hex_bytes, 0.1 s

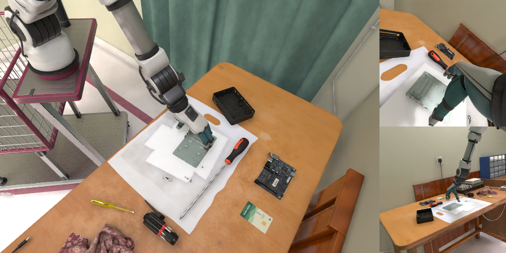R 44 629 427, -3 100 2, 86 3 -50, 96, tips 15 -14 122, 21 107 123, 4 108 124, -12 109 120. Camera 692, 4 81 59, 100 -5 0

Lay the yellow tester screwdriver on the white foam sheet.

7BA7E278B800800800000800800800800800800800800800800800800
